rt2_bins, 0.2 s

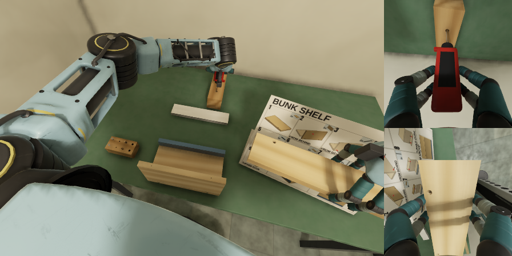R 362 -216 302, 1 5 -100, -100 -1 -1, 72, tips 19 -42 130, 19 47 131, -19 46 131, -19 -42 131. L 716 201 214, 64 22 -73, -33 94 0, 35, tips 19 24 130, 19 -27 131, -19 -28 131, -19 23 131. Base. Head 27 56. Camera 119 31 673, 49 25 -83, 45 -89 0

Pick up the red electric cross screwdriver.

0 128 128 128 128 128 128 124 128 128 128 128 128 128 128 128 128 128 128 128 128 127 146 128 128 128 210 128 128 128 128 128 128 128 128 128 128 128 128 128 128 128 128 128
